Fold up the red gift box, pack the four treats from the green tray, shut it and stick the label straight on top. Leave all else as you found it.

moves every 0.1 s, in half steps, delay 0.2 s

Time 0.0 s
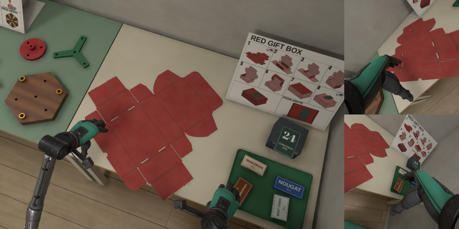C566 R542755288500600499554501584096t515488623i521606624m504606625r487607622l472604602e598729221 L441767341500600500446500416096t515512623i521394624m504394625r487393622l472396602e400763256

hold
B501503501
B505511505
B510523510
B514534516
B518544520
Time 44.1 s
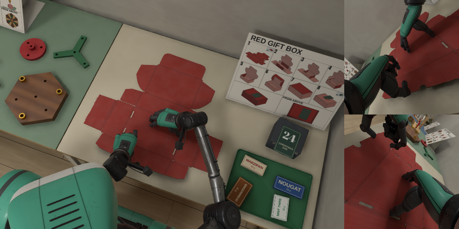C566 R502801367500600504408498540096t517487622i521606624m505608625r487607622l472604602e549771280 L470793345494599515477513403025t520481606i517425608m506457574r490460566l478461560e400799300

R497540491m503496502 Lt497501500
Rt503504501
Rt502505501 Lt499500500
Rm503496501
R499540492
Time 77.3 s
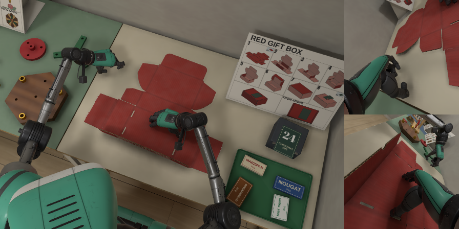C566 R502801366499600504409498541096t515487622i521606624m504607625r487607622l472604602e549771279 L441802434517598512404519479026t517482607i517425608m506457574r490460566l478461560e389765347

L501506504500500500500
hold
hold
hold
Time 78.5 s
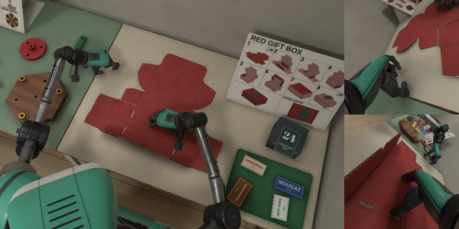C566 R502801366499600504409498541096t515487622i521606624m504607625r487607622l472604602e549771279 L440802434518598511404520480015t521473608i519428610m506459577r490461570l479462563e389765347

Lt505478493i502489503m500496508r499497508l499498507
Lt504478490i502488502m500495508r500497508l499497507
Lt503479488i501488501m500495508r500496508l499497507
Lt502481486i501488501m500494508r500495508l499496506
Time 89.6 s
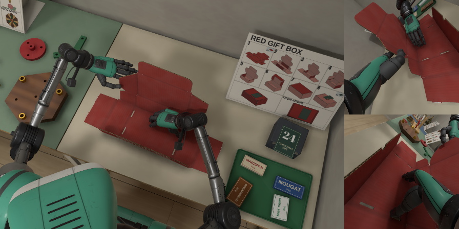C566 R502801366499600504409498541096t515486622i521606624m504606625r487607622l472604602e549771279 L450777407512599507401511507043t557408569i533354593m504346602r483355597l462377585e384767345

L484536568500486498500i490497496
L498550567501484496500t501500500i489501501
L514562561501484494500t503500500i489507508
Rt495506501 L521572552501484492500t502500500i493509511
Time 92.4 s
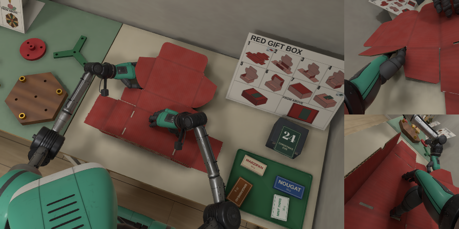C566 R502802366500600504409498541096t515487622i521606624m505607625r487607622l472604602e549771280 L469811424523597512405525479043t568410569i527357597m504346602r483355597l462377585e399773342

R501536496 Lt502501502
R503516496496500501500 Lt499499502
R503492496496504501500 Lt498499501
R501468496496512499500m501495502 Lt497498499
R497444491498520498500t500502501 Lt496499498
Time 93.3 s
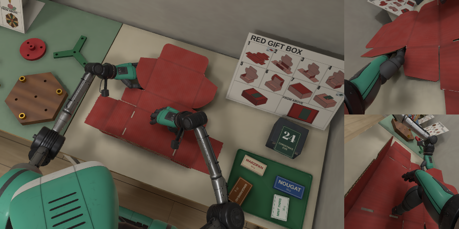C566 R501788363501600502419499559096t514490623i521606624m505605627r487607622l472604602e553769277 L469812424522597513405525481040t561407569i527357597m504346602r483355597l462377585e399773342

R492460474498540500500
R492472474498540500500
R495484473498538500500
R495490473498538500500
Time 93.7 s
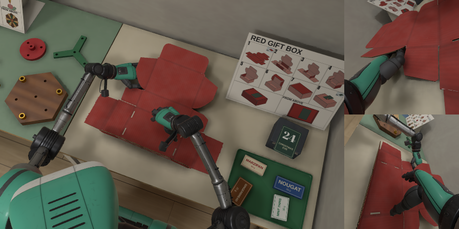C566 R501780359502600501436501576096t515488623i521606624m504606626r487607622l472604602e555767274 L469812424522597513405525481041t560408570i527357597m504346602r483355597l462377585e399773342

R495494473500540500500
R493494472500540500500 Lt501500499
R493494472500540500500
R493494472500538500500 Lt501499499
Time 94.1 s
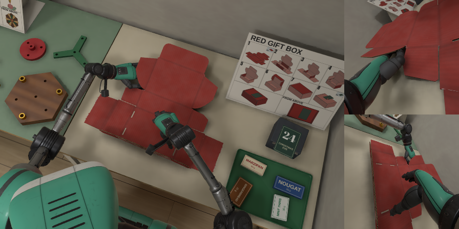C566 R500778353502600500459501591096t515488623i521606624m504606626r487607622l472604602e556768271 L469812424522597512405525481041t560408570i527357597m504346602r483355597l462377585e399773342

R493498472498538500500
R491502472498538500500 Lt500500501
R488508474500540500500
R488512476500540500500
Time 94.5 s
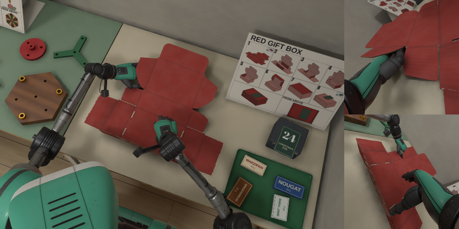C566 R498777348502600499486501599096t515488623i521606624m504606626r487607622l472604602e555769271 L469812424522597513405525481041t561407569i527357597m504346602r483355597l462377585e399773342

R490524478500534500500
R493540481498528500500
R494564487498520500500
R495578491498514500500
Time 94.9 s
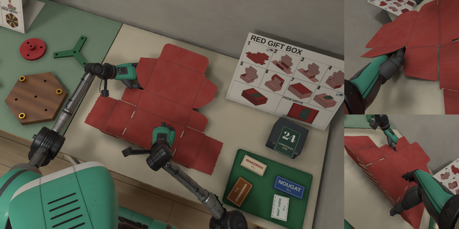C566 R496780343501600499512500599096t515488623i521606624m504606626r487607622l472604602e553773271 L469812424522597512405524481041t561408570i527357597m504346602r483355597l462377585e399773342

R499558496 Lt500500499
hold
R500502500
Lt500500501
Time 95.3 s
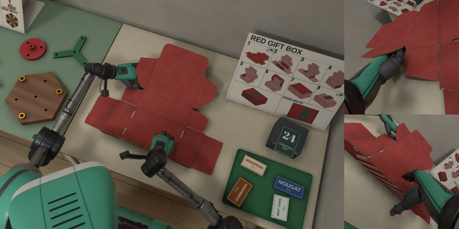C566 R496792341501600498521502598096t515488623i521606624m504606626r487607622l472604602e552776266 L469812424522597512405524481041t561408570i527357597m504346602r483355597l462377585e399773342

R500502498t500507502i500498501m500497500r500497500l500498501 Lt500501501
R502512498t500512501i500492501m500492500r500492500l500494503
R503526496t500515501i500489501m500488500r500488500l500492504e509498485
R503532496t500511500i500487500m500489500r500488500 Li499499500
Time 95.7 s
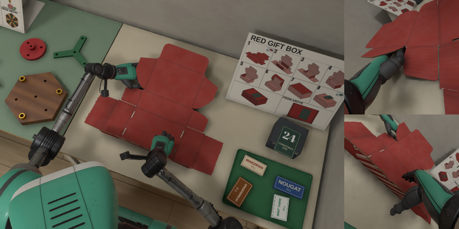C566 R496794341501600498520502598089t515497625i521600626m504601626r488601622l472601604e552776265 L469812424522597512405524481041t560408570i527357597m504346602r483355597l462377585e399773342

R502532498t500509500i500489500m500489500r500488500l500496502 Lt501500500i499500502
R500530500t500505500i500495500m500495500r500495500l501493503
R500528500i500495500m500495500r500495500l501492503 Lt499499499i499501501
R500524498i500499500m500500499r500497500 Li500499499
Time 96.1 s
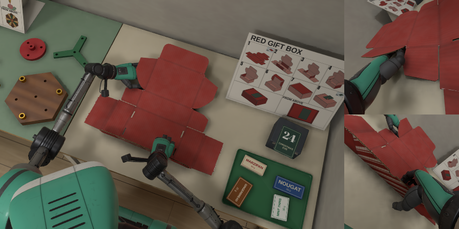C566 R496800341501600498520502598067t515507625i521588625m504590626r488589622l472595607e553776262 L469812424522597512405524481041t561408570i526357598m504346602r483355597l462377585e399773342

R500524498500500500500t500506500i500497500m500499500
R499524496t501513499i500493500m500497500 Lt499501500
Rt501516498i500491500m500496500 Lt499501501i501499498
R500522498t500498500i500498501m500497501 Li502496495
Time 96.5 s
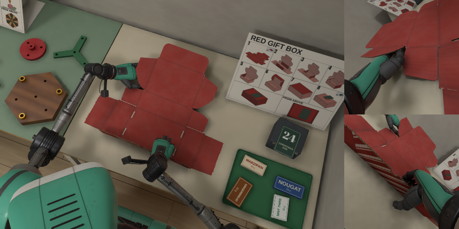C566 R496801341501600502521498598063t515510625i521588625m504589625r488586622l473588609e553777261 L469812424522597513405525481041t559408569i526356597m504346602r483355597l462377585e399773342

Rt500491500m500497501
Rt499488501i501499501m501498501 Li501498496
Rt500492500m501497501 Lt500500499i500499497
R501524496492498501500t500495500 Li499500499
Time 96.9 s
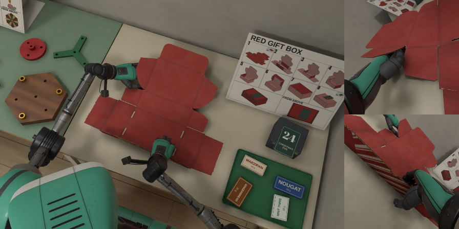C566 R496801341501600502521497598062t515510624i521586625m504587625r488586622l473588609e553777260 L469812424522597513405524481043t558408570i528353592m504346602r483355597l462377585e399773342

R505526495492486501500 Li498504505
R509530494490474500500t499496500 Lt500500499i499504506
R511532494490466498500m501497501 Lt500500499
R513532494490464498500 Li500504505
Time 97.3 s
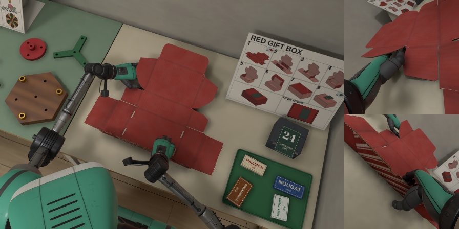C566 R497801342501600503512497599064t517507624i521586625m504586625r488586622l473588609e555775259 L469812424522597512405524480042t557408569i526356595m504346602r483355597l462377585e399773342

R513532496490464500500t496499500i501498500 Li500504505
R513532494490464500500t494500500 Li500502503
R513532494490466498500t494501500m500500501 Lt499500500i500498498
R500502502500506500500t494502500 L502502502t499501501i500497496
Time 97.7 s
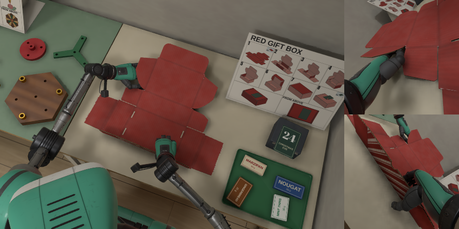C566 R499801342501600503489497599066t518505624i520587625m504584625r488586622l473588609e560769254 L469812424522597513405525481040t557408568i526359600m504346602r483355597l462377585e399773342

Rt494503500i502496501m500501502 Li500498497
R495502503t497503500i502496500 Lt500501501i500499498
Rt500503500i500500501m500502501 Li500499499
Rt502502500i499501499 Li501498498
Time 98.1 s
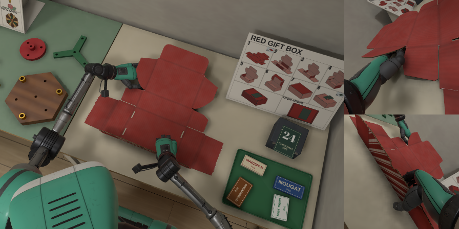C566 R499801342501600504491496600061t512507624i522583626m505583626r488586622l473588609e560770255 L469812424522597512405524481042t556409569i527357597m504346602r483355597l462377585e399774342

Rt503501500i499502500m499503500 Li501500500
Rm499503500 Li501500501
R502506500m499504500
R503518494494492501500 Li499501501
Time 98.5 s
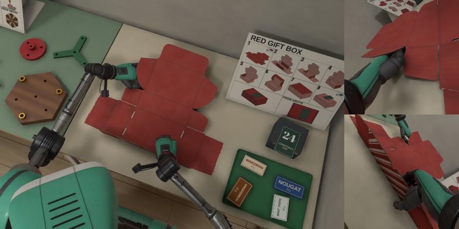C566 R499801342501600503491497600061t514508624i521585625m504584625r488586622l473588609e560770255 L469812424522597513405524481042t556409569i527356596m504346602r483355597l462377585e399774342

R506530491489482502500t501500500 Li499500500
R510532492489472502500m500504501 Li499497496
R514532492490468500500m500503501 Lt500500499i499497496
R513532494490466498500i501496500 Li499497495
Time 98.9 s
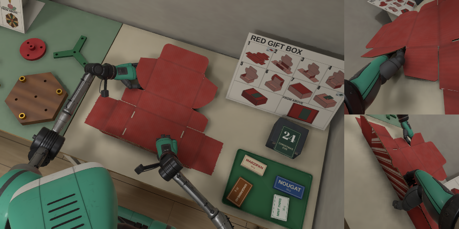C566 R500801342500600502481498598063t517509624i520589625m503586624r488586622l473588609e562767253 L469812424522597513405525481042t555408569i527355596m504346602r483355597l462377585e399773342

R513532494490468498500t496498500i502494500 Lt499500499i500500499
R509532494492478499500t495498500m501502502 Lt498500499i500502503
Rt493498501i503491501 Li501503504
Rt492498500i502491501m501502503
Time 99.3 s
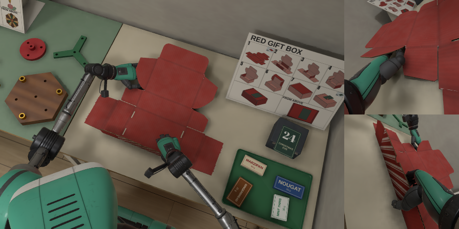C566 R502801342500600502462498593064t519509624i520590625m503586624r488586622l473588609e564763252 L469812424522597513405525481043t554408568i526354593m504346602r483355597l462377585e399773342

Ri501491501m502502503 Lt499501500i501502502
Rt491498500
R503534492490498498500i500494501m502502502r500499500 Lt499501500
Rt497504500i500496500m501499501r500495500l500495500 L502492500500502502500
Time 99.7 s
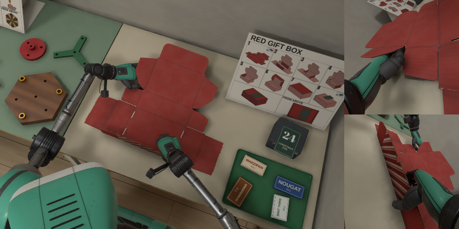C566 R502801342500600503462497592064t517508625i522587626m503585625r488586622l473588609e564763252 L469812424522597513405525481042t552409568i527357597m504346602r483355597l462377585e399774342

Rt499509499i499495500m501498500 L507466497499508508500i499500500
Rt501514499i499493500m501496500 L511438494500514514500
Rr500504500l500504500 L514422490499518516500
Rt501510499r500498500l499500500 L511422484498518514500
Rt500506500i500493500r500497500l500496500 L506424479498518512500
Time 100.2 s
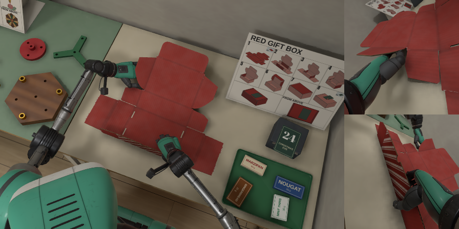C566 R502801342500600502462498592060t515511624i521588625m503585624r488582622l473583609e564763252 L469804423517598511403518487043t552410568i526357597m504346602r483355597l462377585e400769345

Rt500502500r500494500 L501430474498520510500
Ri500494500m501496501r500496500l500496499 L496432467499522508500t500500499
Rt500499500 L491440458499522506500
Rt500498500i500495500 L486452451499522504500t501499499
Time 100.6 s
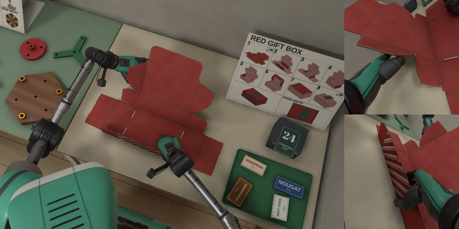C566 R502801342500600502461498592056t515516624i521587625m503585624r488579622l473581610e564763252 L470789418511599509401511501043t551409568i526357597m504346602r483355597l462377585e400764348

L483464444498524502500
L480480440498526502500t502499499
L479494435498528502500
Rt499498501i500496501 L479514437498526502500
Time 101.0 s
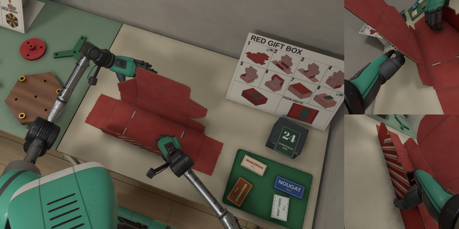C566 R502801342500600503461498592056t516515624i521587625m504584624r488577622l472579609e564763252 L466779407510599508402509517042t550408567i526357597m504346602r483355597l462377585e395766347

L479530444498524502500t501501500
L482546450498520500500
L485556459500516500500t501501501
L488560465500510500500
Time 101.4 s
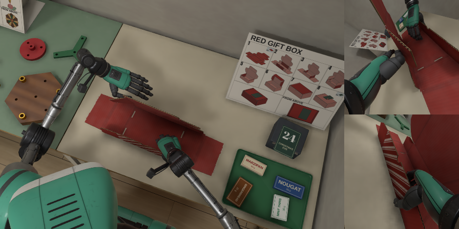C566 R502801342500600502461498592056t516515624i521587625m503584624r488577622l472579609e564763252 L462782394511599506406508534042t550408566i526357597m504346602r483355597l462377585e389772343

L490552474500506502500t501501501
Rt500497500 L494532487t501501501
hold
L502506500i501500500
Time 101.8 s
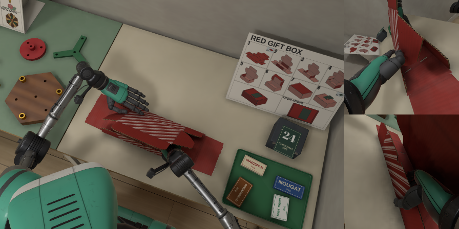C566 R502801342500600502461498592056t515516624i521587625m503584625r488577622l472579609e564763252 L459793387512599505409509540042t548409566i526357597m504346602r483355597l462377585e385777338

hold
Li503501501
Lt504500501i503502503
Li504503504
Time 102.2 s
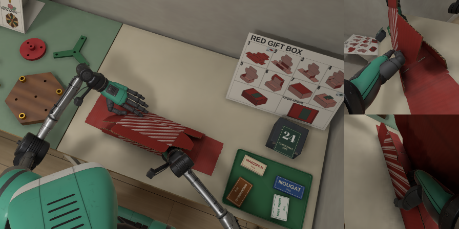C566 R502801342500600503461497592056t515515624i521587625m503584624r488577622l473579609e564763251 L459793387512599504409509540043t547410567i526356596m504346602r483355597l462377585e385777338

Li503503504
Lt504500500
Li501502502
hold
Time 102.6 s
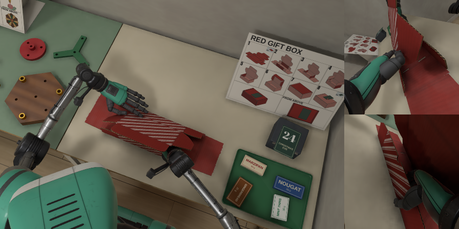C566 R502801342500600503461497592056t515515624i521587625m503584624r488577622l473579609e564763251 L459793387512599504409509540042t548409567i528357598m504346602r483355597l462377585e385777338

hold
hold
hold
hold
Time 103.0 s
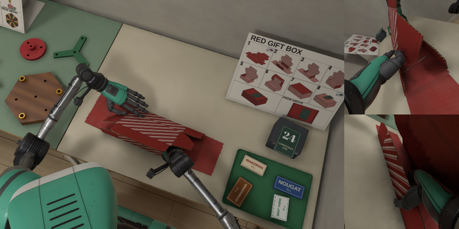C566 R502801342500600503461497592056t515515624i521587625m503584624r488577622l473579609e564763251 L459793387512599504409509540042t548409567i528357598m504346602r483355597l462377585e385777338

hold
hold
hold
hold
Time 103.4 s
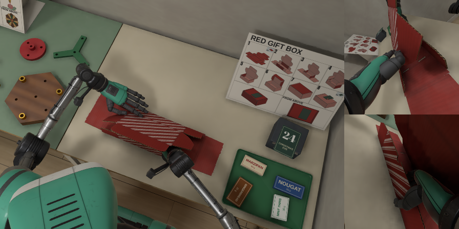C566 R502801342500600503461497592056t515515624i521587625m503584624r488577622l473579609e564763251 L459793387512599504409509540042t547409566i527357598m504346602r483355597l462377585e385777338

hold
hold
hold
hold
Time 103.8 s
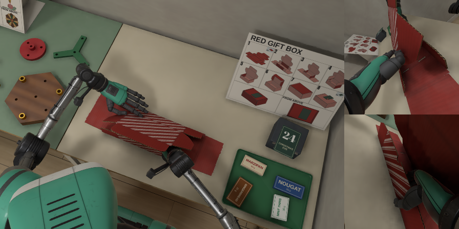C566 R502801342500600503461497592056t515515624i521587625m503584624r488577622l473579609e564763251 L459793387512599504409509540042t548409567i527357598m504346602r483355597l462377585e385777338

hold
hold
hold
hold
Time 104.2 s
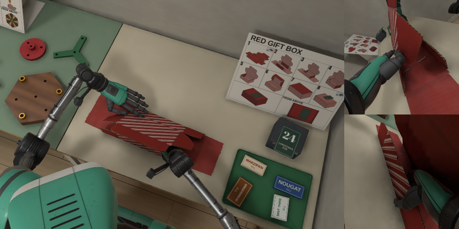C566 R502801342500600503461497592056t515515624i521587625m503584624r488577622l473579609e564763251 L459793387512599504409509540042t548409566i527357598m504346602r483355597l462377585e385777338

hold
hold
hold
hold
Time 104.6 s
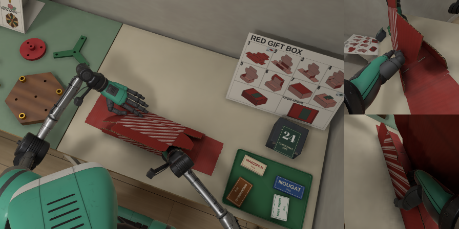C566 R502801342500600503461497592056t515515624i521587625m503584624r488577622l473579609e564763251 L459793387512599504409509540042t548409567i527357598m504346602r483355597l462377585e385777338

hold
hold
hold
hold
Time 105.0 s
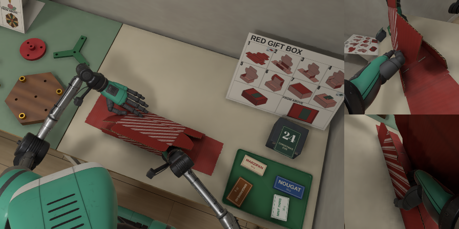C566 R502801342500600503461497592056t515515624i521587625m503584624r488577622l473579609e564763251 L459793387512599504409509540042t548409566i527357598m504346602r483355597l462377585e385777338

L506494509
L513484521
L517476531502498500500i499499498l498500500
L516474537500494500500t500501500
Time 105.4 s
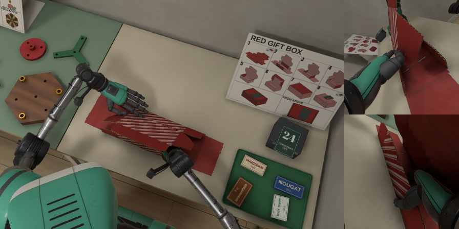C566 R502801342500600503461497592056t515515624i521587625m503584625r488577622l473579609e564763251 L459792388512599504409509540042t550409567i528358599m504346602r483355597l462377585e387776339

L502502500500500500500i498498498
Lt498501500
L496514487
Lt499500499
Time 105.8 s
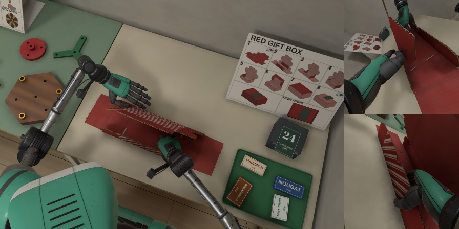C566 R502801342499600503461497592056t516515624i521587625m504584624r488577622l473579609e564763251 L461790390512599504409509540043t549410567i527356597m504346602r483355597l460377585e388775340

Lt499500499
Lt499501499
L506496511498498502500t498501499
L512486522498496502500
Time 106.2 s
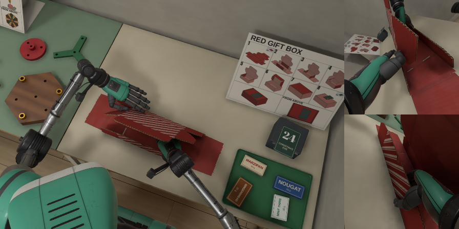C566 R502801342499600503461497592056t516515624i521587625m504584625r488577622l473579609e564763251 L460790390512599504409509540043t547410566i526357597m504346602r483355597l460377585e388775340

L514482533498494502500t498501499
L515484539500492500500
L513488543500488500500t498501499
L511494543500486500500t498501499
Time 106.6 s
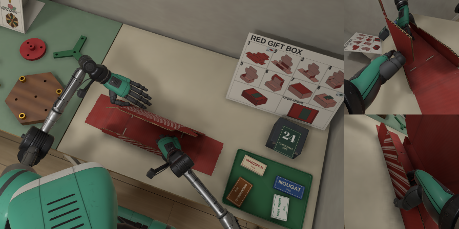C566 R502801342499600503461497592056t516515624i521587625m504584625r488577622l473579609e564763251 L462787394511599503407509537045t544411565i526357597m504346602r483355597l460377585e392771344

L509500540500488500500t498501499
L507502540500488500500t498501499
L506504538502490500500t498501499
L502508537502490500500t498502499
